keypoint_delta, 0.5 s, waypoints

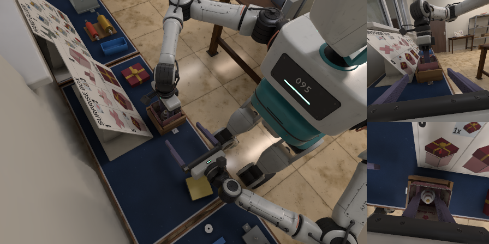R -29 769 417, 0 100 0, -55 0 84, 45. L 41 721 305, -54 21 81, 83 0 55, 128. Camera 806, 5 89 44, 100 -5 0

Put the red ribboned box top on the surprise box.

R500502500505499495497499507 L500500500
